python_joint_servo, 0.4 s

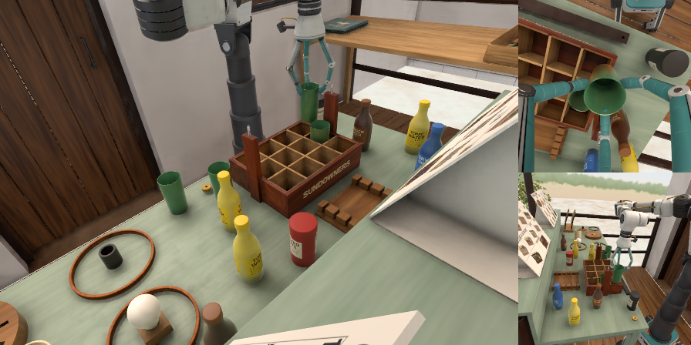R joints 60 64 -70 140 76 -95 12, 396 -231 203, 0 1 -100, 49 87 1, 51, tips 0 -31 199, 27 16 199, -28 17 199. Torso joints 493. Base. Camera 718 -1056 566, -43 67 -60, 87 48 -9
arm.servo_j([1.040, 1.124, -1.215, 2.439, 1.325, -1.653, 0.207])
arm.gripper.move(0.051)
arm.move_thumb(0.000, -0.031, 0.199)
arm.move_index(0.027, 0.016, 0.199)
arm.move_middle(-0.028, 0.017, 0.199)
torso.move(0.493)
base.move(0.000, 0.000, 0.000)

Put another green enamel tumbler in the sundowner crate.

arm.servo_j([0.991, 1.370, -1.185, 2.453, 1.352, -1.542, -0.146])
arm.gripper.move(0.036)
arm.move_thumb(0.000, -0.013, 0.194)
arm.move_index(0.002, 0.002, 0.191)
arm.move_middle(-0.003, 0.000, 0.190)
